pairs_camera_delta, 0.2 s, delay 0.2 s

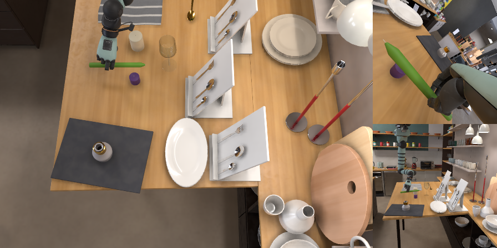R -320 -252 1498, -25 38 89, -3 92 -39, 13, tips 15 31 124, 22 60 125, 5 58 125, -12 42 57, -28 40 52. Base. Camera 1387, 0 -37 -93

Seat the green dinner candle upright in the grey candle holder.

position x=+6 y=+61 z=-53 rotation rx=-7.9 ry=+13.7 rz=+4.2 grip=-13 thumb thumb_x=+4 thumb_y=+30 thumb_z=-13 index index_x=-1 index_y=-16 index_z=-7 middle middle_x=+0 middle_y=-14 middle_z=-7 ring ring_x=+0 ring_y=+0 ring_z=-1 little little_x=+0 little_y=+0 little_z=+0 | base forward=+0 left=+0 turn_left=+0.0
